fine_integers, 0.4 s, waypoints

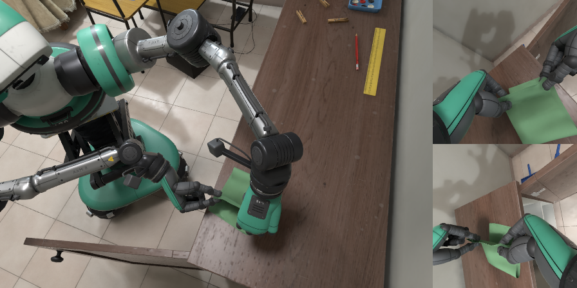R 594 314 857, 42 89 -16, 52 -39 -76, 0, tips 15 37 124, 17 50 125, 6 44 68, -10 41 61, -21 40 55. L 665 372 870, -17 18 -97, -66 71 25, 0, tips 14 -40 125, 16 -53 126, 6 -44 66, -10 -41 59, -21 -41 53. Camera 780 285 1454, -46 14 -88, 42 90 -8
59376,31448,85717,-17965,-2272,-8291,0,1485,3661,12427,1742,5035,12527,633,4355,6769,-1036,4077,6067,-2146,4022,5504,66466,37227,87018,11149,-28199,-3571,0,1435,-3956,12471,1640,-5250,12585,647,-4443,6621,-1030,-4134,5895,-2142,-4110,5338

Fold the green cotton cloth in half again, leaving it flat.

59371,31323,85754,-17986,-2216,-8277,0,1479,4147,12349,1818,4543,12407,629,4356,6945,-966,4033,6121,-2099,4019,5500,66464,37233,87042,11118,-28217,-3608,86,1577,-4807,12175,1759,-4412,12301,648,-4401,6619,-967,-4101,5943,-2088,-4100,5330
